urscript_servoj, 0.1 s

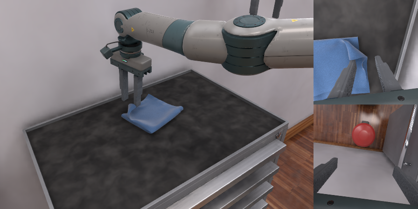R joints 101 1 -91 61 -80 95 -120, 691 62 1158, 0 0 -100, 0 100 0, 128. L joints 83 49 -80 39 81 -84 -81, 725 653 999, 8 6 -99, 94 33 10, 44. Torso joints 786. Camera 59 961 1468, 71 -43 -56, -55 -83 -5
servoj([1.7686, 0.0207, -1.5859, 1.0657, -1.3946, 1.6550, -2.0906]) # right
rq_move(0) # right
servoj([1.4467, 0.8558, -1.3973, 0.6813, 1.4095, -1.4630, -1.4145]) # left
rq_move(167) # left
set_torso([0.786])

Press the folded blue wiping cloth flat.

servoj([1.4560, 0.8658, -1.3792, 0.6354, 1.3972, -1.4131, -1.4695]) # left
